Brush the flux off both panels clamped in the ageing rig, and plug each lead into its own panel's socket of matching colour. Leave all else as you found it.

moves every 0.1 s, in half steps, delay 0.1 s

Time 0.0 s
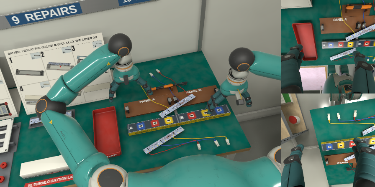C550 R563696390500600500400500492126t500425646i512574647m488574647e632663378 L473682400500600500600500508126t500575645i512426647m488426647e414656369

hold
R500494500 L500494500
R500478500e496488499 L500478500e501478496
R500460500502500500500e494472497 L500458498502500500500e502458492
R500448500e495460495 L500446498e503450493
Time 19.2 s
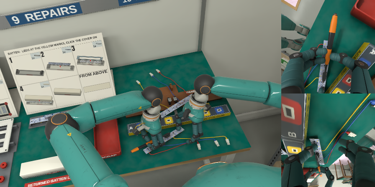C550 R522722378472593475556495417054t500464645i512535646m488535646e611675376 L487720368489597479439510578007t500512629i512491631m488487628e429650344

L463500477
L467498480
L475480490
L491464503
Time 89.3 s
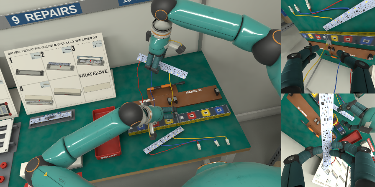C550 R500654407487599508454501411016t500480630i512515630m488510631e575616376 L502696384540577550409539514051t500531646i512469646m488458648e414668321

Lm500489499
hold
hold
hold
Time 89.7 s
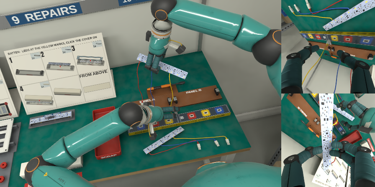C550 R500654407487599508454501411016t500480630i512515630m488510631e575616376 L502696384540577550409539514059t500532646i512469646m488443647e414668321

hold
L504504503498492498500
L508508503499484494500
L511512504497478491500
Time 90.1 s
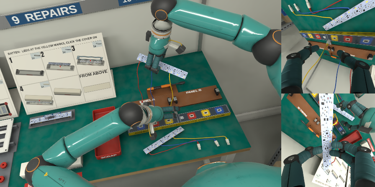C550 R500654407487599508454501411016t500480630i512515630m488510631e575616376 L503696385540577551409539512059t500532646i512469646m488443647e414668322

L513516506495472491500
L513518508495468491500
L513516508496468489500
L513516508496468489500
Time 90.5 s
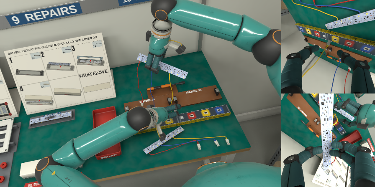C550 R500654407487599508454501411016t500480630i512515630m488510631e575616376 L505700386534576556411545492059t500532646i512469646m488443647e419675324

L511518508495470491500
L510520512497480493500
L509522516500490498500
L507522518500496500500
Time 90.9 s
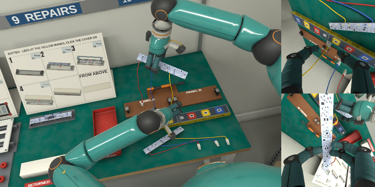C550 R500654407487599508454501411016t500480630i512515630m488510631e575616376 L507704388527575560418551473059t500532646i512469646m488443647e425682327

L505522517
L504520513
L503514509
hold
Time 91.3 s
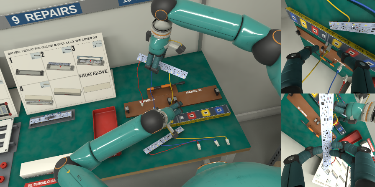C550 R500654407487599508454501411016t500480630i512515630m488510631e575616376 L509708392526575560419551472059t500532645i512469646m488443647e427684328

L502500502
hold
L500500500
Rt500506497m500497499
hold
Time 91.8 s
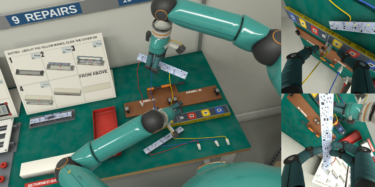C550 R500654407487599508454501411016t500480630i512515630m488510631e575616376 L509709393526575561419551472059t500532646i512469646m488443647e428685328

L500498500
hold
hold
hold
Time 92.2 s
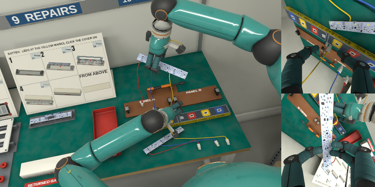C550 R500654407487599508454501411016t500480630i512515630m488510632e575616376 L509709393526575561419551472059t500532646i512469646m488443647e428685328

Lt500495502i500504502
Lt500488498i500509498
Lt500487498i500509498
Lt500486496i500509498
Lt500489497i500509497
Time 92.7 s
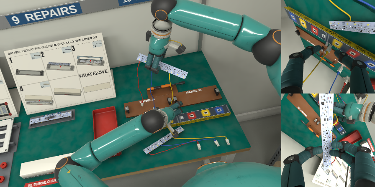C550 R500654407487599508454501411016t500480630i512515630m488510632e575616376 L509709393526575561419551472046t500523645i512476646m488443647e428685328

Lt500490497i500509497
Lt500491498i500509497
Lt500491498i500509497
Lt500492498i500509496
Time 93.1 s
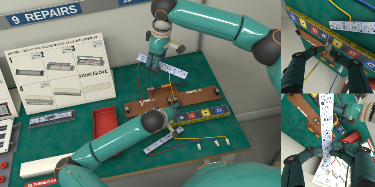C550 R500654407487599508454501411016t500480630i512515630m488510632e575616376 L509709393526575561419551472029t500510641i512485643m488443647e428685328

Lt500492498i500509496
hold
Lt500493499
Lt500492498
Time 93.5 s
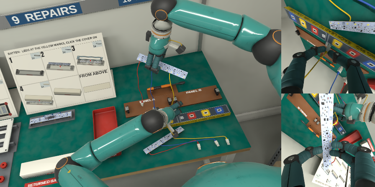C550 R500654407487599508454501411016t500480630i512515630m488510632e575616376 L509709393526575561419551472025t500507642i512487642m488443647e428685328

R498510500500498500500 L498498502500494502500
R496522497500494502500 L495498505501488506500
R494534497501490504500 L494502509501484508500
R494540499503490505500 L492506511500480512500
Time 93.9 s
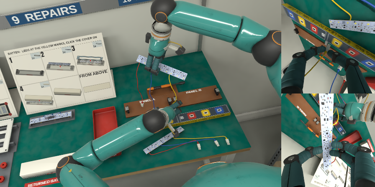C550 R499657407486599508456501410016t500480630i512515630m488510632e575618377 L508709393522575562419550468024t500506643i512486642m488443647e429685329

R492542497503488505500 L494510509500478512500
R492540497501488506500e515520509 L495514507500478512500
R494534497501492504500 L497514506498482510500
R496522499502494502500 L499510504499488506500
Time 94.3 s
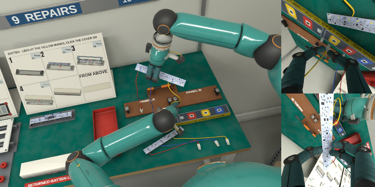C550 R497666406482598508464501407016t500480630i512515630m488510632e578623379 L506711395505577564421542455024t500506643i512486642m488443647e435686334

R498510498 L498504502499492504500
hold
hold
hold
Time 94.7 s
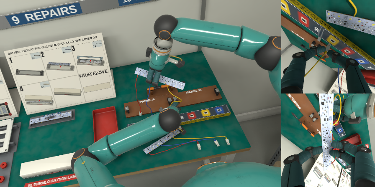C550 R497669406481598508467501406016t500480630i512515630m488510632e579624380 L506712396499577563423540450024t500506643i512486642m488443647e438687336

hold
hold
L500508498503498505500
L503514496508494510500
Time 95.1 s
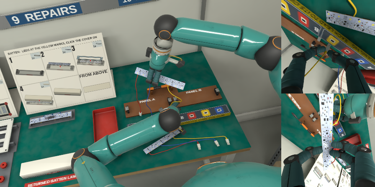C550 R497669406481598508467501406016t500480630i512515630m488510632e579624380 L506712396499577563423540450024t500506643i512486642m488443647e438687336

L503514494510490510500
L501512494508490510500
L500510498
L502508502
